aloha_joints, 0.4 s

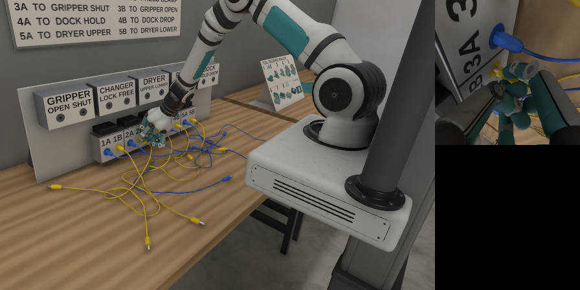R joints 10 55 93 77 21 141, 734 -26 67, 48 27 -84, -70 69 -18, 28, tips 0 29 98, 8 -7 144, 16 22 108, -9 6 144, 14 5 119. Torso joints 784. Base. Camera -81 675 593, 51 -74 -45, -80 -60 9
[0.167, 0.964, 1.616, 1.336, 0.362, 2.463, 0.18, 0.000, 0.029, 0.098, 0.008, -0.007, 0.144, 0.016, 0.022, 0.108, -0.009, 0.006, 0.144, 0.014, 0.005, 0.119, 0.784, 0.000, 0.000, 0.000]

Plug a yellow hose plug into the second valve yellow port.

[0.167, 0.965, 1.617, 1.339, 0.361, 2.459, 0.21, 0.000, 0.028, 0.100, 0.017, -0.010, 0.144, 0.016, 0.022, 0.108, -0.015, 0.013, 0.144, 0.016, 0.005, 0.116, 0.784, 0.000, 0.000, 0.000]
